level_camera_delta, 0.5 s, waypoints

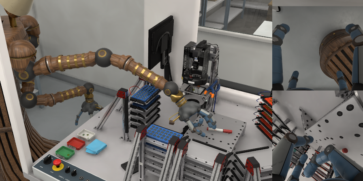R 353 1007 1341, 63 68 -39, 53 0 85, 77, tips 0 -30 179, -26 0 114, 0 67 184, -60 0 179. L -342 1364 1940, 0 100 0, 23 0 -97, 195, tips 0 110 179, 110 0 179, 0 -110 179, -110 0 179. Camera 1950, 0 49 87, 100 1 0

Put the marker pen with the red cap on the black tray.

R521504529501485501484t500500500i500500500m500483497r500500500 L500500500500500500500
